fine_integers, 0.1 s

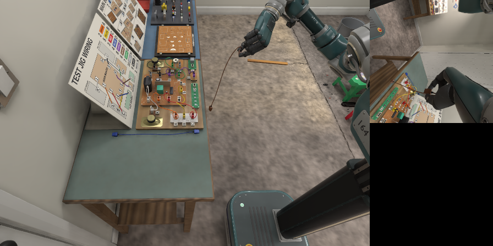R 258 -432 1057, 71 1 -70, 0 100 1, 3, tips 15 34 124, 16 59 125, 6 45 63, -10 42 56, -22 42 51. Base. Camera 482 216 1550, -3 -57 -82, -100 2 1
25762,-43200,105695,53,23516,113,342,1515,3360,12401,1563,5913,12543,640,4491,6302,-971,4229,5601,-2190,4211,5055,0,0,0

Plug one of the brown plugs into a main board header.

25802,-44872,104260,51,23541,70,27,1690,4708,11982,1772,4573,12126,634,4496,6299,-979,4246,5589,-2160,4214,5046,2,6,0
